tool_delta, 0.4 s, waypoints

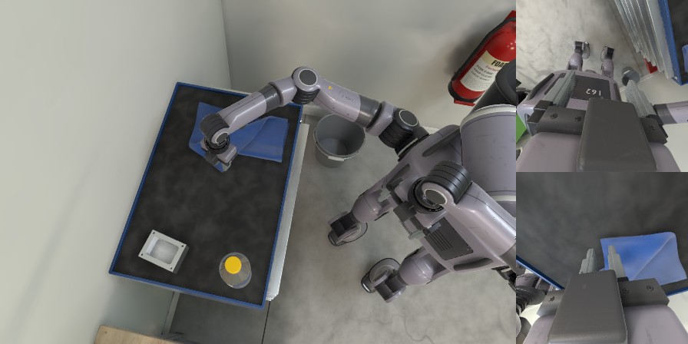R -110 1010 434, 0 100 -3, -82 2 58, 25. L 320 777 207, 0 100 0, -54 0 84, 94. Camera 1070, 0 93 37, 100 0 0

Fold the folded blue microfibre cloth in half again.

R493508546500500500500 L500500500
